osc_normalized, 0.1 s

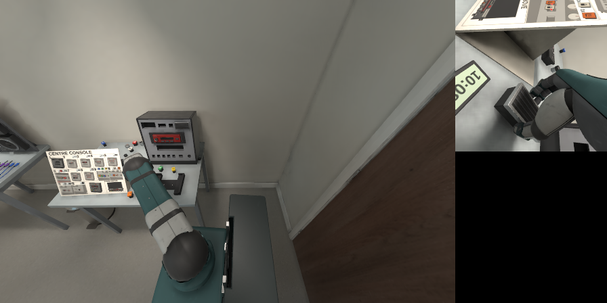R 578 -536 35, -13 -32 -94, 93 -36 0, 45, tips 15 17 124, 21 76 126, 4 78 125. Base. Head -86 45. Camera -55 91 902, 4 -71 -70, -100 -6 0

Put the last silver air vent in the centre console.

[0.000, 0.000, 0.027, 0.000, 0.000, 0.000, 0.40, 0.003, 0.013, -0.004, 0.002, -0.018, -0.006, 0.003, -0.015, -0.002, 0.000, 0.000, 0.000, 0.000, 0.000]
